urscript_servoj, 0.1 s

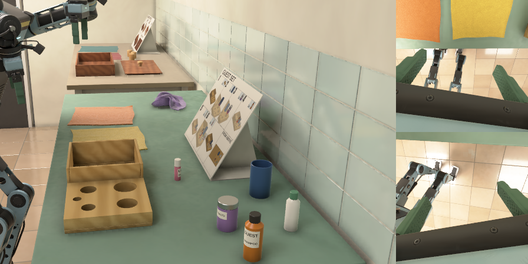R joints 34 86 15 135 112 -100 20, 307 -349 1041, -1 21 -98, 49 -85 -18, 110. L joints 132 2 -70 82 -76 112 -95, 430 -43 1166, 0 0 -100, 0 -100 0, 110. Torso joints 417. Base. Camera 862 -1698 1391, 0 95 -33, 100 1 2
servoj([0.5932, 1.5012, 0.2573, 2.3608, 1.9622, -1.7504, 0.3548]) # right
rq_move(0) # right
servoj([2.2998, 0.0385, -1.2215, 1.4307, -1.3231, 1.9522, -1.6522]) # left
rq_move(0) # left
set_torso([0.417])
set_base([0.000, 0.000, 0.0000])

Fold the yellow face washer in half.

servoj([0.6331, 1.3891, 0.2232, 2.4089, 1.9066, -1.7866, 0.3151]) # right
servoj([2.2972, 0.0392, -1.2226, 1.4321, -1.3238, 1.9511, -1.6523]) # left
set_base([0.000, 0.000, -0.0004])
